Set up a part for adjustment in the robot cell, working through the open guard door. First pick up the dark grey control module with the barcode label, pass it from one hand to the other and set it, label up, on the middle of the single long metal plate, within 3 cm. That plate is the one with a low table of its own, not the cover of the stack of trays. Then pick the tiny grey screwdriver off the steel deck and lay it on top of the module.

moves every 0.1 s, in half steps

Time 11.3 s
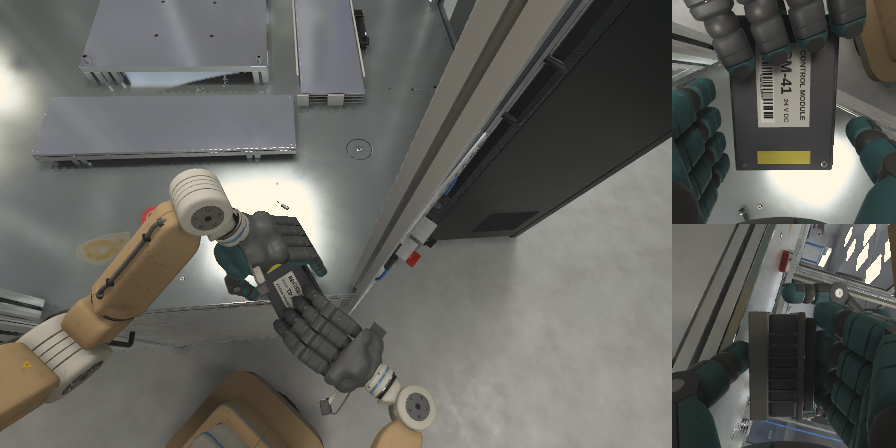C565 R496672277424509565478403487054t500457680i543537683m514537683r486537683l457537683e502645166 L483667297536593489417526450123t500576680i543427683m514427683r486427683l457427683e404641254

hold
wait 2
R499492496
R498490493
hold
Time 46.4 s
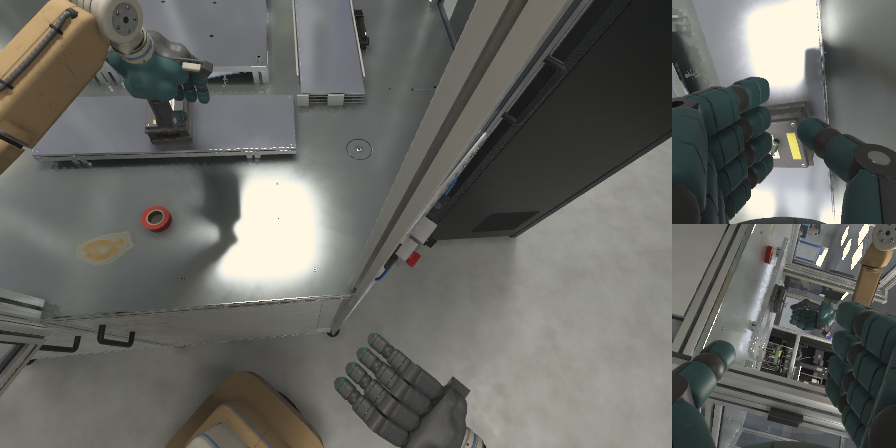C565 R525653253424508564478403487095t500438681i543558684m514558684r486558684l457558684e521626149 L427642384501596528493528404024t500527680i543477683m514477683r486477683l457477683e388589291

L582482456
L575486460
L557488468
L537490479
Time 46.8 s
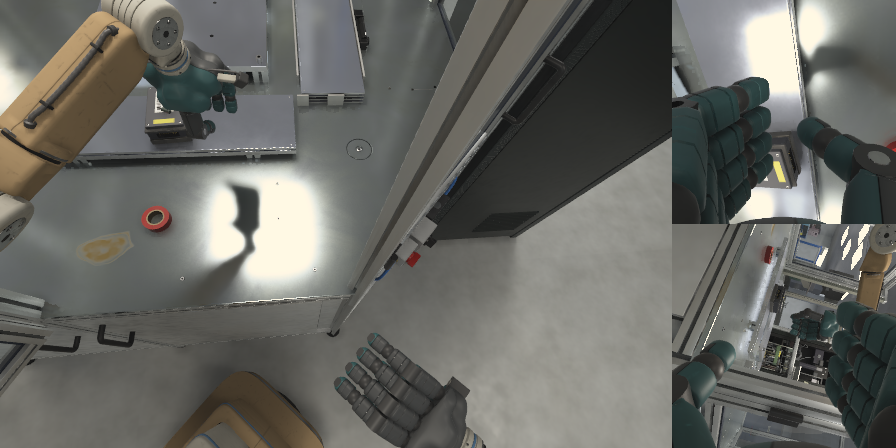C565 R525653253424508564478403487095t500438681i543558684m514558684r486558684l457558684e521626149 L442640376501596528493528404024t500527680i543477683m514477683r486477683l457477683e396593290

L517494487
hold
hold
hold
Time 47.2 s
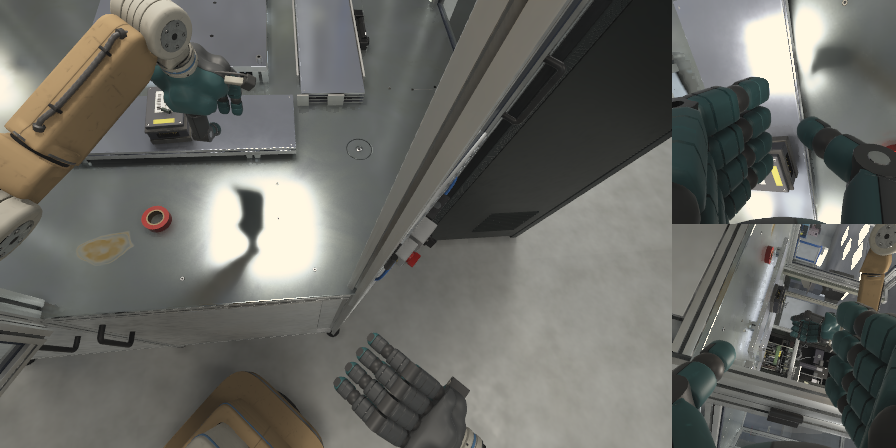C565 R524653253424509564478403487095t500438681i543558684m514558684r486558684l457558684e521626149 L444640375502596528493528404024t500527680i543477683m514477683r486477683l457477683e398594289

hold
hold
L499494496
L499492496
hold
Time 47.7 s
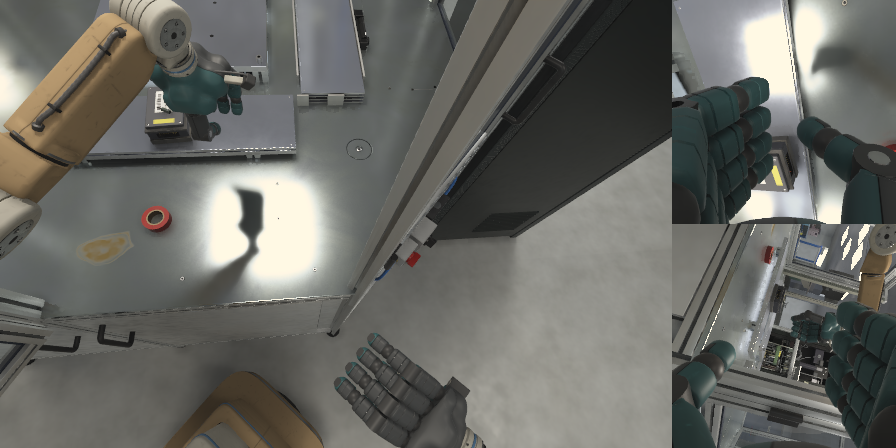C565 R525653253424509564478403487095t500438681i543558684m514558684r486558684l457558684e521626149 L445639375502596527493528404024t500527680i543477683m514477683r486477683l457477683e397594289

hold
hold
hold
hold
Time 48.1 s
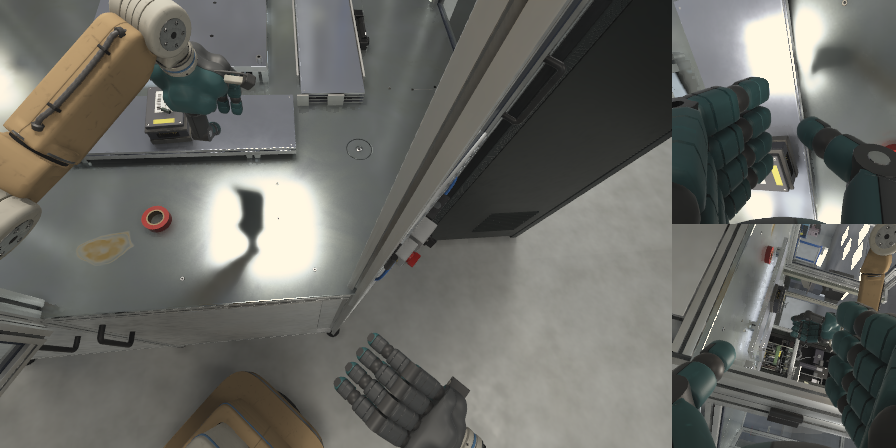C565 R524653253424509564478403487095t500438681i543558684m514558684r486558684l457558684e521626149 L445639375502596527493528404024t500527680i543477683m514477683r486477683l457477683e397593289

hold
hold
hold
hold
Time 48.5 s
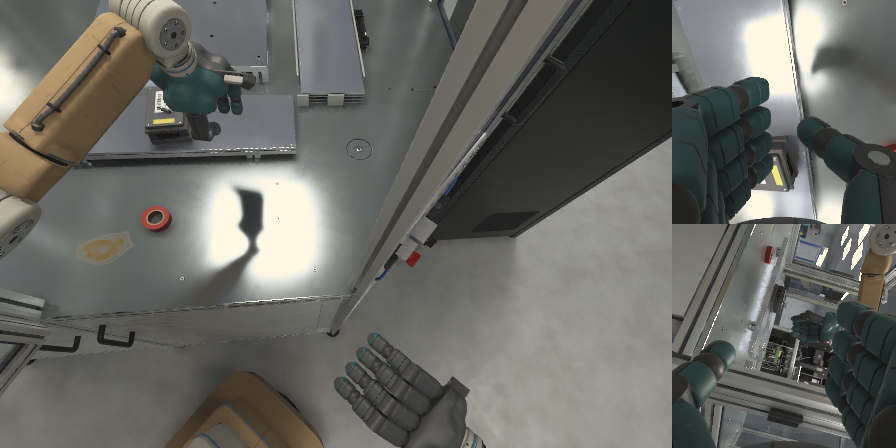C565 R524653253424509564478403487095t500438681i543558684m514558684r486558684l457558684e521626149 L445639375502596527493527404024t500527680i543477683m514477683r486477683l457477683e397593289

done
